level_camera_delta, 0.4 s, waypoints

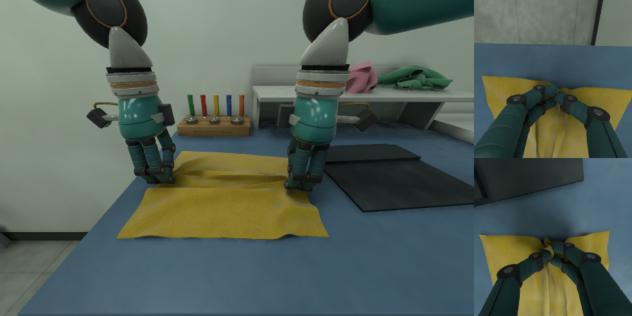R 105 185 222, -1 100 -1, -7 -2 -100, 0, tips 0 -12 145, 12 5 146, -12 2 147. L -139 189 241, 4 100 -3, 3 3 100, 0, tips 0 11 144, 12 -1 145, -12 -1 146. Base. Head 0 31. Camera 1056, 0 52 85, 100 0 0

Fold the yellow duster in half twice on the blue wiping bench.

R500502500500500500500t500516492i500488495m500488493 L500501500500500500500t500488494i500508496m500511495 B500500500 E500499
